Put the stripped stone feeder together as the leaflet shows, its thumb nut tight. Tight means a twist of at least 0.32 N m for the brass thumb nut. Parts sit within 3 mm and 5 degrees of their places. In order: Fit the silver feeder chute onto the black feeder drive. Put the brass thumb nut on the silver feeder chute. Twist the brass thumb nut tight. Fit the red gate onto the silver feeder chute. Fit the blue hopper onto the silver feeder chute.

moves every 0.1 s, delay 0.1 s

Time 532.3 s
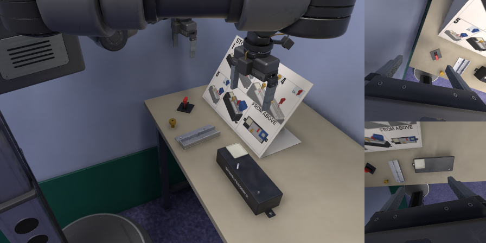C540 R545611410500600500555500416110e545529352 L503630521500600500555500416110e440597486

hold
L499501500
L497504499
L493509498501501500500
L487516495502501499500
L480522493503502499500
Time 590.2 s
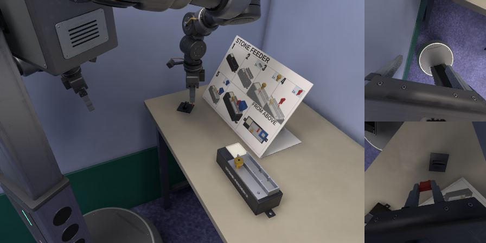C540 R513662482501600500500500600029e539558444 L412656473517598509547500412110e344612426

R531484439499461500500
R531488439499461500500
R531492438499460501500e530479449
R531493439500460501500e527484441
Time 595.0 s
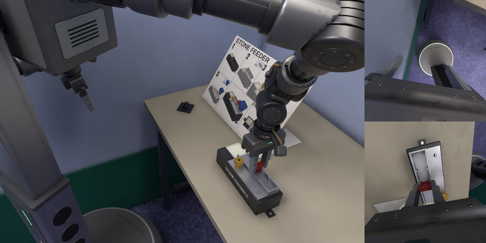C540 R556662394501600497409500459029e561544358 L412656473517598509547500411110e344612426

hold
hold
R499498500
R499492500
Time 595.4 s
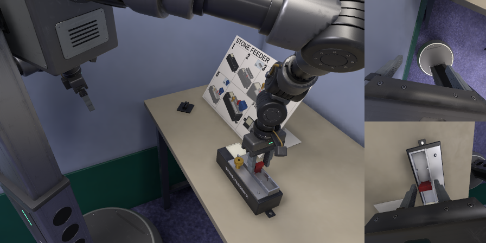C540 R556662394501600497409500459044e561543358 L412656473517598509547500411110e344612426

R500483500501500501506
R503471494502500501500
R507461485503499501505
R514461469502496501500
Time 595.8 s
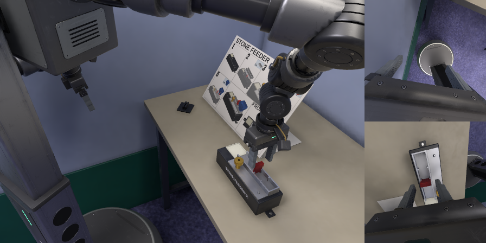C540 R557652391500600499409500459055e558538349 L413656473517598509547500411110e344612426

R520466455501494500505
R524470445500494500500
R525471443500494500505
R525472444500493500500
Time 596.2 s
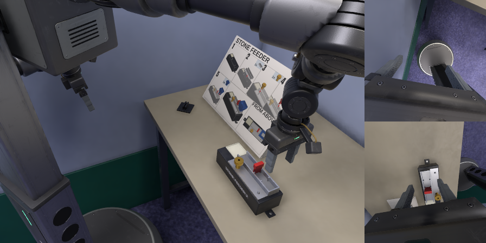C540 R564641375500600500412500453065e551532333 L412656473517598509547500411110e344612426

R525471445500493500505e469492463
R524471445499493500500e472494468
R523472447499494500504
R518479457499495500500
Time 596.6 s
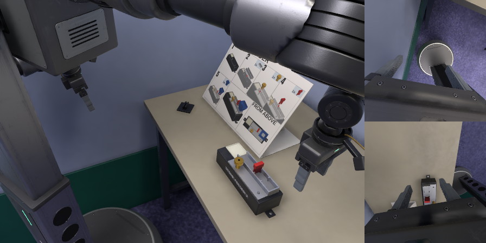C540 R575628351500600500417500444074e536527316 L412656473517598509546500411110e344612426

R512486473e492491493
R508492483e501481502
R507493487500499500500e506471508
R506493487500498500500e507468510
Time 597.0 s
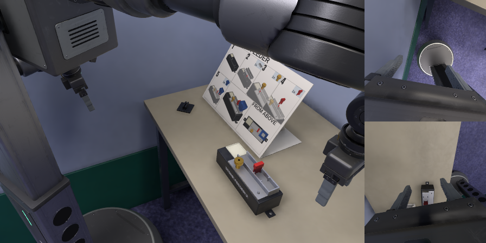C540 R579624342500600500419500442074e535520315 L412656473517598509547500411110e345612426

R506492487500498500505e507471511
R506491484500498500500e507470513
R507491483500498500500e507470515
R506493487500498500497e505479511
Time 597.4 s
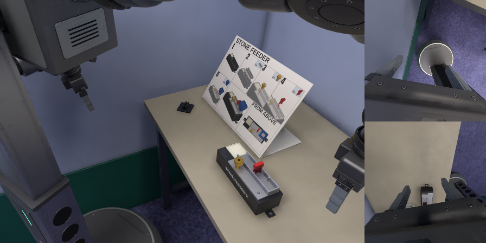C540 R581620336500600500421500439079e538509320 L412656473517598509546500411110e345612426

R503497494
hold
R499500499
hold
hold
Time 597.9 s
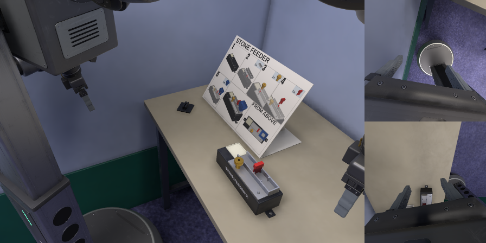C540 R582620334500600500421500438076e539507321 L412656473517598509547500411110e344611426

hold
R501499507499506500500
R501498515499512500500
R502497525500521500500
R503495533500528500500
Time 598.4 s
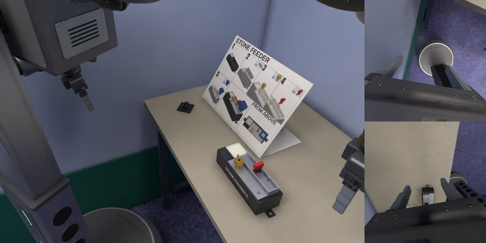C540 R582619338500600500415499447076e539508322 L412656473517598509547500412110e344611426

R505494545500537500500
R506493553500544500500
R506493559500549500500
R507492560499552500500
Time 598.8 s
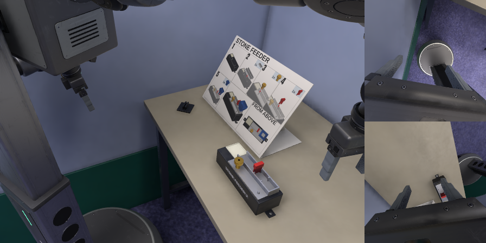C540 R584617355500600500400500496076e544515325 L412656473517598509547500412110e344611426

R507492562499553500500
R506492559500551500500
R505494546500539500500
R503496530500526500500
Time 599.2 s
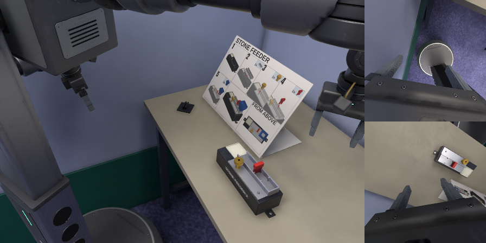C540 R587614378500600500420500560076e552528335 L412656473517598509547500411110e344611426

R501498520500518500500
R501498518500516500500e508504513
R501498518500515500500e509499514
R503496520500516500500e509496515
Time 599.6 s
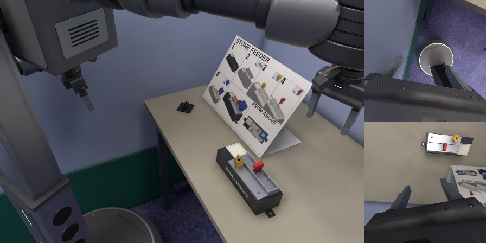C540 R588613386499600500437500578076e555531340 L412656473517598509547500411110e345611426

R503495528500523500500e512496522
R504494542500535500500e516495534
R506493555500546500500e519492546
R507492560500550500500e518487553
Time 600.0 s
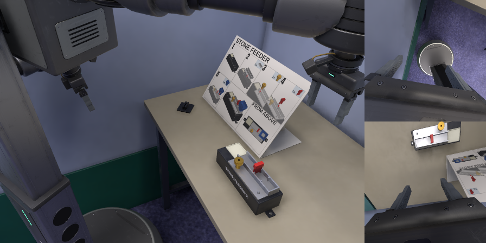C540 R590611399499600500470499595076e560529352 L412656473517598509547500411110e345611425

R506492556499547500500e514485552
R505493548500540500500e509482547
R503495536500531500500e506483536 Le498501501
R503495525500523500500e503485528
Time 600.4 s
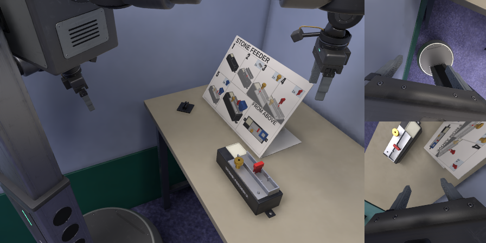C540 R592609420499600500528500596076e565523370 L412656473517598509547500411110e345612425

R501497516500515500500e502491517
hold
R500500502500502500500
hold
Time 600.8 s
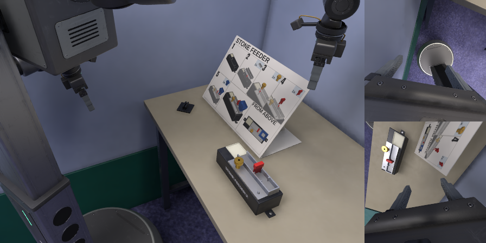C540 R593607425499600500545500589076e565520375 L412656473517598509547500412110e344611426

R500500500
R499500500500501500500
R497500502500506500500
R495500504500513500500e500495501
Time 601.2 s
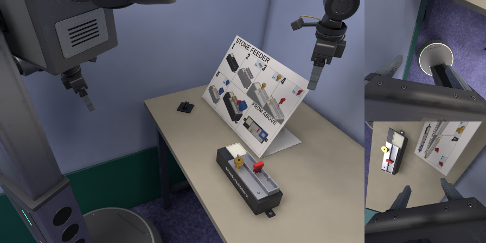C540 R593608425499600500546500589076e566521375 L412656473517598509547500411110e344611426

R492500507500523500500e500494503
R489499510500533500500e500495504
R485499513500542499500e500496507
R483499515499548500500e501497508
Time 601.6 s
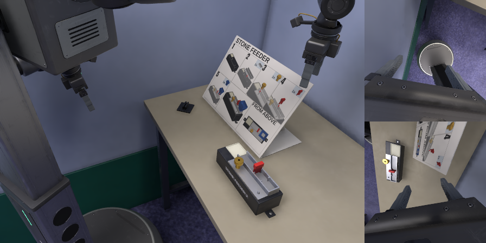C540 R590608428499600500569500573076e566519376 L412656473517598509547500411110e344611426

R482500515500551500500e500498511
R482500515500552500500e500497511
R483500514500548500500e500497510
R486499513500543500500
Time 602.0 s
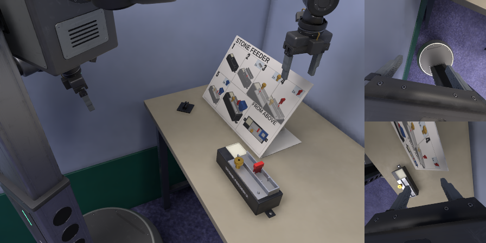C540 R583608434500600500600500507076e566518381 L412656473517598509546500411110e344612426

R489500510500533500500
R492500507500523500500
R495500503500513500500
R498500501
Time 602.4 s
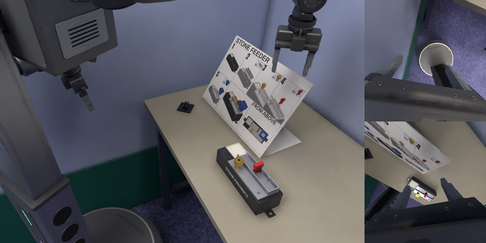C540 R579607438501600500595499468076e566518383 L412656473517598509547500411110e344612426

hold
hold
B500500498
B499500489
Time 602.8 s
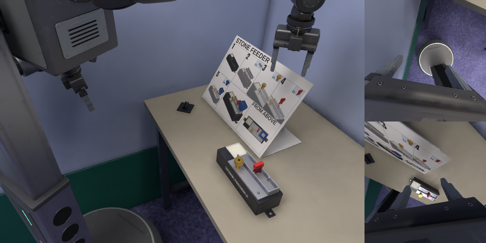C540 R579608438501600500593499464076e566518383 L412656473517598509547500411110e344612426

B497500476
R500499498 L500499499 B496500463
R500499496 B495500451
B494500440
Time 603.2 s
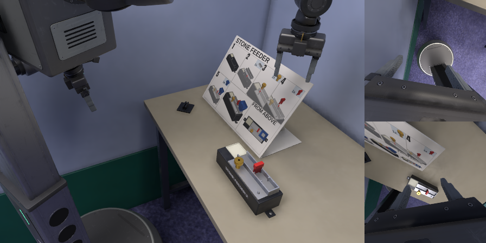C540 R580607428501600499591499458076e563518373 L416656472518598508541500409110e345612429

R500500498 B493500432
R499499499 L500500500 B492501426
B491501422
L500499500 B491501420
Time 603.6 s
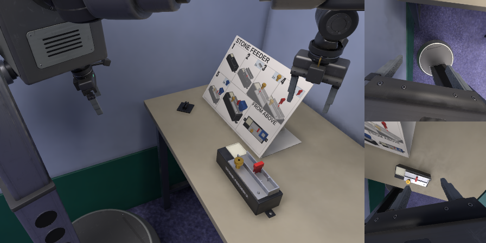C540 R577607386500600499580499440076e547518332 L427656466519598504520500402110e349612441

B492501422
B492501426
B492500432
B493500440
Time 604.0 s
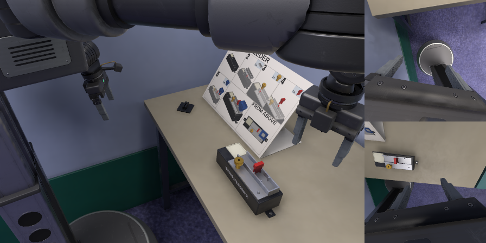C540 R567607351500600500566499425076e530518308 L436656459519598500500500400110e354612449

B495500450
B496500461
R501500502 B497500474
L500501501 B499500488
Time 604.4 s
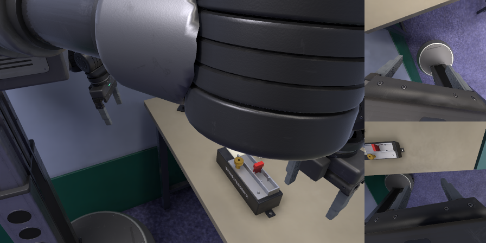C540 R554607324500600500553499415076e509518287 L442656452519598497484500401110e359612455

R502501503 B505500498
B517500501
B531500501
B544500501
